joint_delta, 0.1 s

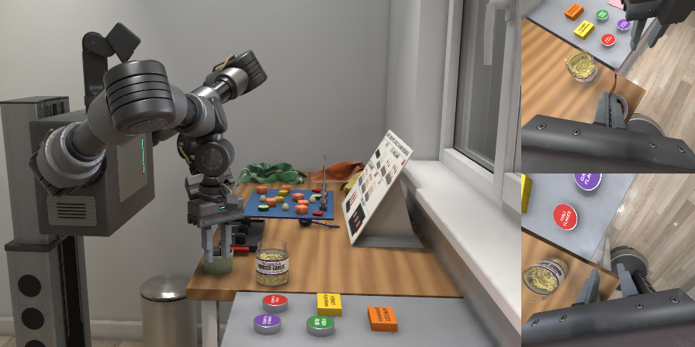R joints 125 41 -115 134 -72 18 45, 400 -268 103, 0 0 -100, -71 -71 0, 32. L joints 120 -6 -98 129 -60 -22 -22, 383 -110 129, 39 -48 -78, -89 -43 -18, 2. Torso joints 656. Base. Camera 613 -1344 511, -11 97 -21, 99 11 0

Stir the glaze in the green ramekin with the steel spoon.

R500501500500500500500500 L513481507516490497539498 B500500500
